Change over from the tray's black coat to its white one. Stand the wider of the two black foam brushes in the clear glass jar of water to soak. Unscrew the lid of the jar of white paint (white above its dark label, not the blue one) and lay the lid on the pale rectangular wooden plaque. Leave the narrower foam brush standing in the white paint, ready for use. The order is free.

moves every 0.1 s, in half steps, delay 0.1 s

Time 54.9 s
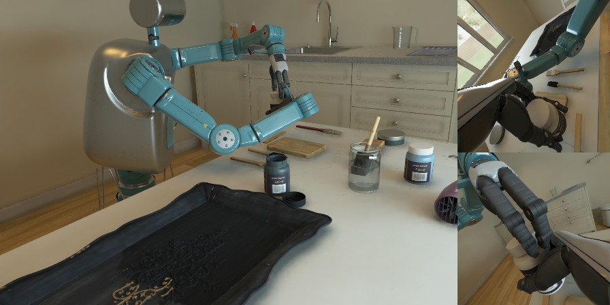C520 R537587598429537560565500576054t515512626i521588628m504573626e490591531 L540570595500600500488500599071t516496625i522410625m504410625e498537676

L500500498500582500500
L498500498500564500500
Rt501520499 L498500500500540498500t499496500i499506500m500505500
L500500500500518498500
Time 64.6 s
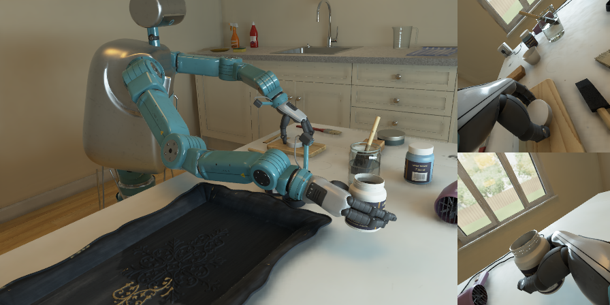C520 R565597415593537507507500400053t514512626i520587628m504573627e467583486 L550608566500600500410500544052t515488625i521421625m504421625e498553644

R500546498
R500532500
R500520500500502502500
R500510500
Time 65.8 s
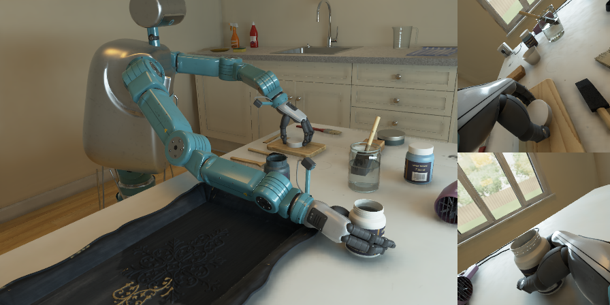C520 R565607414593537506506500400053t515512626i520587628m505573627e468582486 L550608566500600500410500544052t515489625i520421625m504421625e498553644

R500500500
hold
Ri501487501m499494498
hold
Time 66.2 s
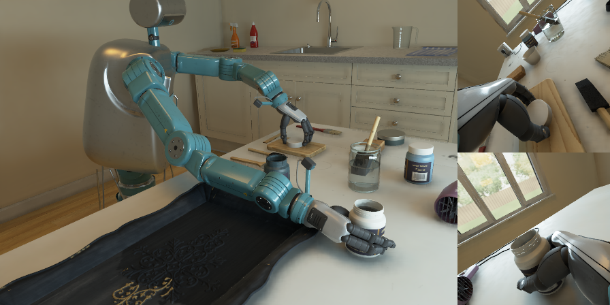C520 R565607414593537506506500400053t515512626i520588628m505573627e468582486 L550608566500600500410500544052t515489625i520421625m504421625e498553644

Rt501514499i500491500m500495498 Lt500486498i500509499m501505499
R500504500t500504500i499497500m500499500 Lt500496500i500503500m500501500
R500506500500500502500t500499500i499501500m501501500 Lt500501500i500499500m500499500
R500506502i500503500m500501500 Lt500501500i500498500m500498500
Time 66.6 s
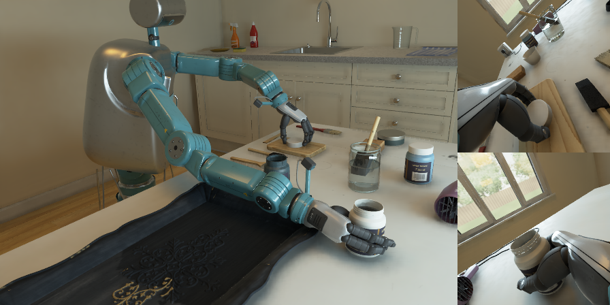C520 R565607414593537506506500400054t515511626i520587628m504574627e468582486 L550608566500600500410500544054t515490624i520421625m504421625e498553644

R502506502t500499501i500502501m500502500 Lt500501500i500498500m500498500
Rt500499501i500501501m500502500 Lt500502500i500498500m500497500
Rt500494500i500504499m500507499 Lt500506500i500493500m500492500
Rt500485498i500508498m500515499 Lt500508500i500489500m500486500
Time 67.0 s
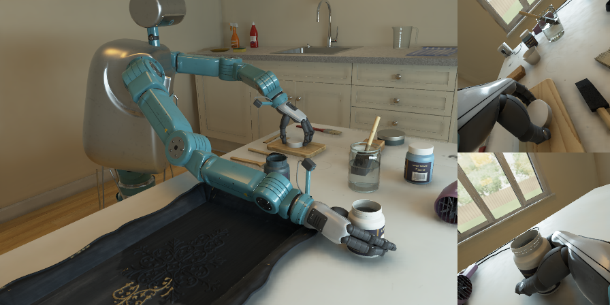C520 R565607414592538506506500400065t515505626i521594628m505576627e468582486 L550608566500600500410500544058t515491624i520418625m504419625e498553644

Rt500482496i500512497m499525498 Lm500486500
Rt500485496i501510497m499525499 Lt500503500m500489500
Rt500494498i501504498m500515499
Rt500499500 Li501500500m500498500
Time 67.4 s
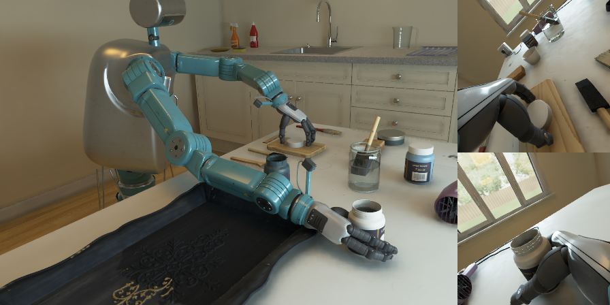C520 R565608414592538506506500400096t515487622i521604625m504604626e468582486 L550608566500600500410500544079t515499625i520408625m504403625e498553644

Rt500501501 Lm500501500
Ri500504499 Lm500502500
Ri500505498 Lm500503500
Lm500503500
Ri500503499 Lm500503500
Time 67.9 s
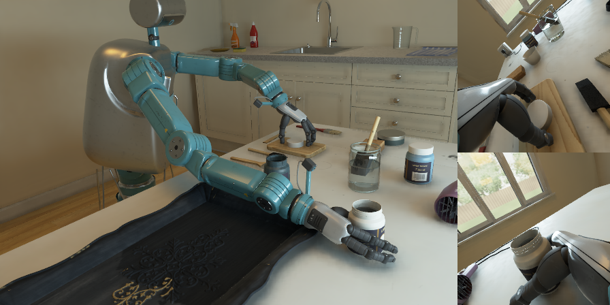C520 R565608414592538506506500400096t515488623i521603625m505607625e468582486 L550608566500600500410500544078t515499625i521408625m504404625e498553644

Ri500503499 Lm500503500
Lm500503501
Lm500503501
hold
hold
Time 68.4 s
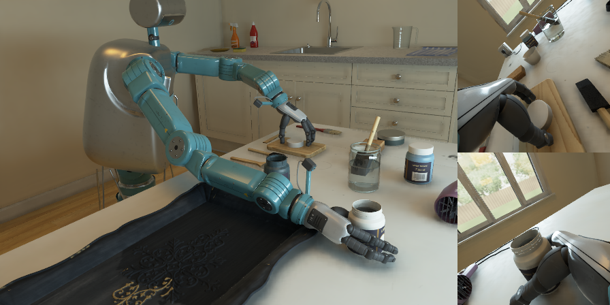C520 R565608414592538506506500400096t515488623i521606624m505607625e468582486 L550608566500600500410500544076t515499625i521408625m504408626e498553644

hold
hold
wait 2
L500500500t500497500i500504500m500504500
L500494500t500496500i500506500m500505500
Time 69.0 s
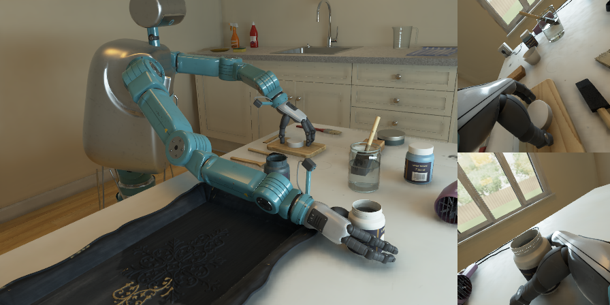C520 R565608414592538506506500400096t515488623i521606624m505607625e468582486 L550608566500600500410500544075t515499625i521409625m504408626e498553644

L500484500t500502500i500497500m500497500
L500466500
L500446500
L500424500
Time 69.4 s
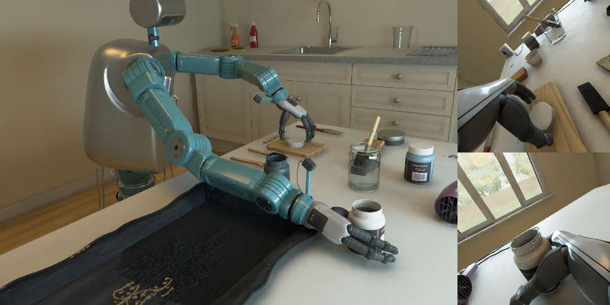C520 R566608414592538506506500400096t515488623i521606624m505607625e468582486 L550601566500600500410500544079t515500625i521406625m504406626e498549644

L500410500
L500410500
L500422500e500452494
L500442500e499460492
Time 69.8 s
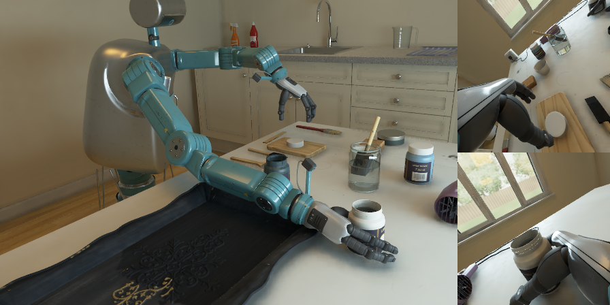C520 R565608414592538506506500400096t515488623i521606624m505607625e468582486 L550583566500600500410500544080t515500625i521406625m504405626e498540644

L500464500e498468498
L500484500
hold
hold
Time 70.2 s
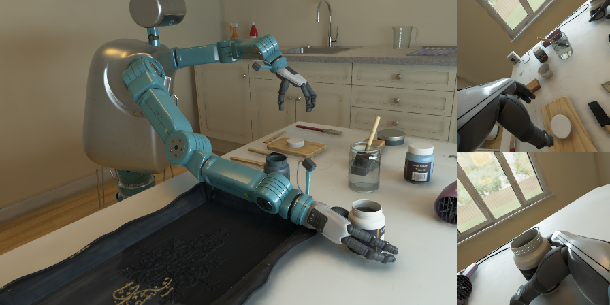C520 R565608414592538506506500400096t515488623i521606624m505607625e468582486 L550578566500600500410500544080t515500625i521406625m504405626e498536644

L500500502
R494496500 L497496512496498502500
R488490499 L496490528490494507500
R480474498 L492482555481486511500e508494578
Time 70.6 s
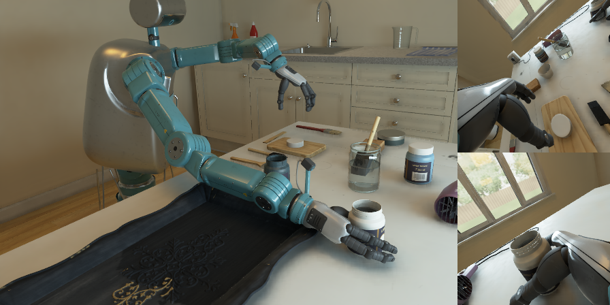C520 R564607414592538506506500400096t515488623i521606624m505607625e467583486 L549577569498600497409500542080t515500625i521406625m504405626e499536648

R474454498 L488474579473482516500e506496606
R472430500 L484466604467476519500e498506631
R476410504498498500500t500508502i500497501m500497500 L481464616463470519500e485514644
R483398515492496505500t500513501i500492501m500491500 L477464624461466517500e469518647
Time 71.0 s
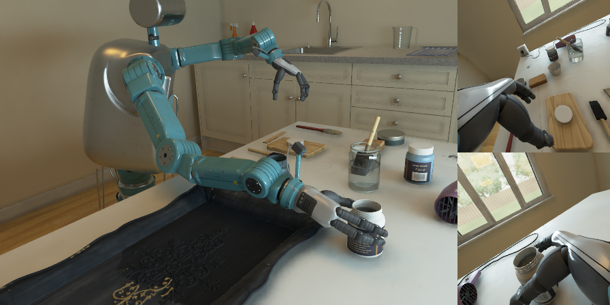C520 R559593414592538506507500400096t515489623i521605624m505606625e460587485 L546570588489596473404496526080t515500625i521406625m504405626e498537674

R488392529485494509500t500515501i500489501m500488500 L475462624463466513500
R488396547475488514500t500512500i500488500m500488500 L471462625465464511500
R489406565465482519500t500511500i500489500m500488500 L471466623469462508500
R490418581457476521500t500512500i500489500m499488500 L469464621472460504500e422508610
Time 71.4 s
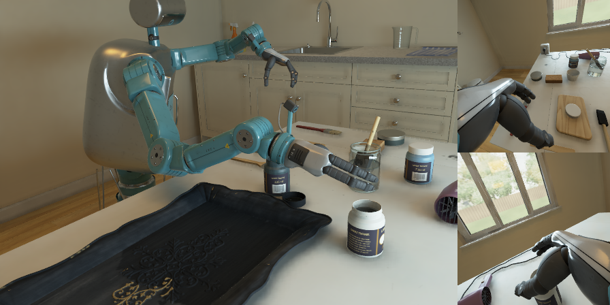C520 R556572424588548505515484402069t515506625i521590625m505591625e455585481 L541562613494584447400493501080t515500625i521406625m504405626e487541702

R491432593454470522500t500512500i500489500m499488500 L465462621476460500500e413500601
R496452605455464519500t500511500i500489500m500488500 L463462619482460495500e408494587
R503470614457460515500t500509500i500488500m500488500 L463464617487458493500
R509486620461456511500t500509500i500488500m500488500e467486484 L463462615489458491500
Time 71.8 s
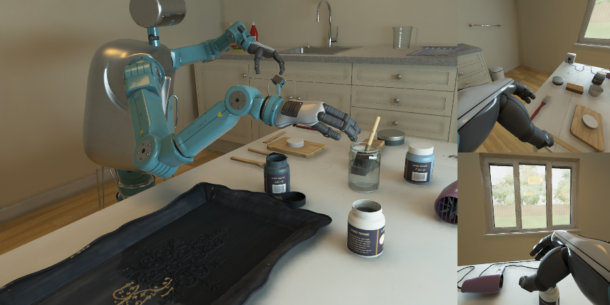C520 R555561445578562507540457419040t515520625i521576626m504575625e448582477 L534553638514575436404495473080t515500625i521406625m504405626e468540722

R511500623464454507500t500502500i500497500m500499500e473486484 L463464615491458491500
R512508627467454509500t501514497i500491498m500495499 L463462615491458491500
R508514628467454511500t500503500i500497500m500497500 L463462613491458491500
R500518626469454514500t501507498i500494499m500496499 L466466601491464491500
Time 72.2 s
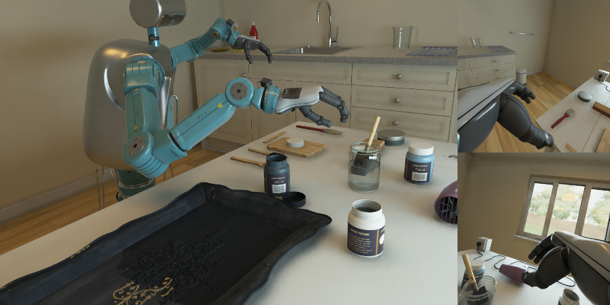C520 R557562472570570513565444449022t515530623i521566625m504568625e443578474 L527545662539569439417499445080t515500625i521406625m504405626e446539732

R493526625469456518500t501516495i500488497m500493498 L470472583493470492500
R491530625470458522500t500497501i500501501m500499501 L480482558496478494500
R492534627470460522500i500505501m500501501 L489488537498484496500
R489534625470460522500 L495494518
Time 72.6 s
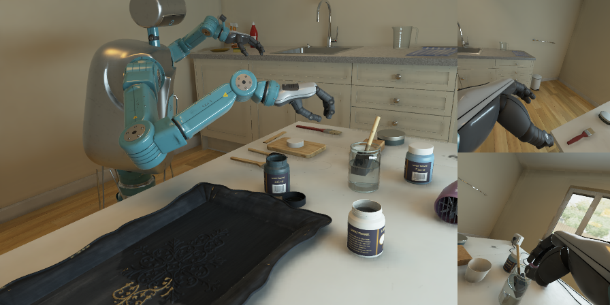C520 R555569499554583514584448484018t516531624i521564625m504566625e445569470 L523541676553564444427500431080t515500625i521406625m504405626e434539735

R485534621472462524500
R480534610476464522500
R477536598477466520500 L500500500
R472538580483470517500
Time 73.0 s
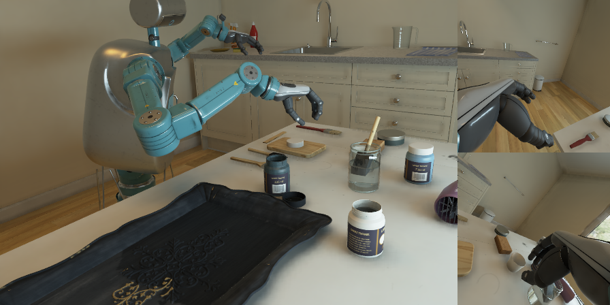C520 R550577522537593509591462516024t515527625i521567625m504567625e455565471 L523540677553564445428500431080t515500625i521406625m504405626e433539735

R467536565489474515500
R464538555493478515500 L500500500
R462538549493480513500
R461538547495478512500
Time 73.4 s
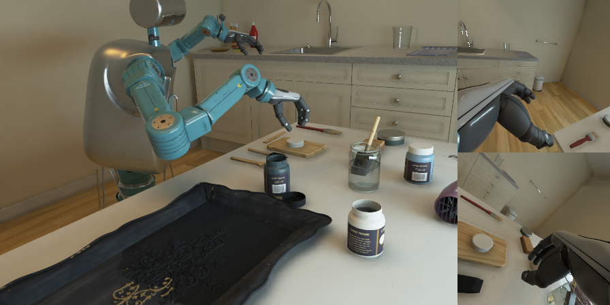C520 R543584533527596507591472532024t515527625i521567625m504567625e459568473 L523540677553564445428500431080t515500625i521406625m504405626e433539735

R459540547495478512500
R461540547493480513500
R461540547493480515500
R461538547493480515500
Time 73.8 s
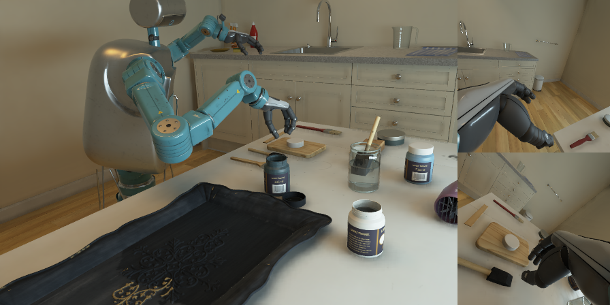C520 R533594544515599506586484548024t515527625i521567625m504567625e461572476 L523540677553564445428500431080t515500625i521406625m504405626e433539735

R459538547495480512500
R459538547495480512500
R461540545493480513500
R467534543495482512500
